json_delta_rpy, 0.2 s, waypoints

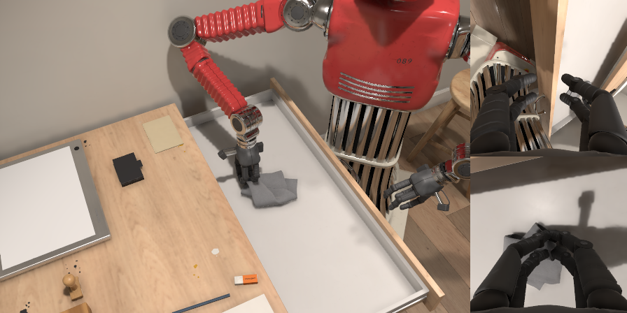R 344 -318 574, 15 4 -99, -76 -64 -14, 0, tips 18 -2 147, 18 7 148, -18 10 146, -18 -5 146. L 327 137 637, 15 -56 -81, 60 -60 53, 39, tips 19 27 146, 18 -27 146, -18 -28 146, -18 28 146. Camera 1215 30 1793, -59 -26 -76, -35 93 -4

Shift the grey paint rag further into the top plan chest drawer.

{"right": {"position": {"x": -4.2, "y": -1.8, "z": -6.4}, "rotation": {"roll": 0.1, "pitch": -0.2, "yaw": -0.5}, "thumb": {"thumb_x": -0.3, "thumb_y": 28.2, "thumb_z": -19.1}, "index": {"index_x": 0.0, "index_y": -41.6, "index_z": -30.5}, "middle": {"middle_x": 0.0, "middle_y": -38.8, "middle_z": -26.7}, "ring": {"ring_x": 0.0, "ring_y": 37.5, "ring_z": -27.4}}, "left": {"middle": {"middle_x": 0.0, "middle_y": -0.6, "middle_z": 0.2}, "ring": {"ring_x": 0.0, "ring_y": 0.3, "ring_z": 0.1}}}
